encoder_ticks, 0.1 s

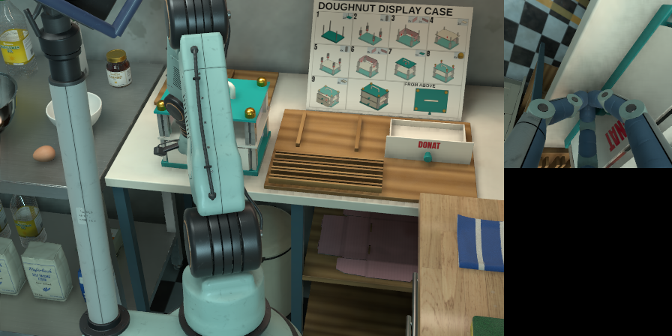R joints -22 24 120 -40 15 61, 445 156 40, 30 -1 -95, 95 -3 30, 0, tips 0 -7 147, 6 3 147, -6 2 147. Torso joints 280. Base. Camera -861 -224 1088, 77 15 -61, 17 -98 -3
1795,2324,3418,1593,2223,2743,0,0,-7,147,6,3,147,-6,2,147,280,0,0,2048

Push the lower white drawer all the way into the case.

1795,2323,3419,1589,2221,2747,0,0,4,142,-7,-4,139,9,-4,139,280,0,0,2048
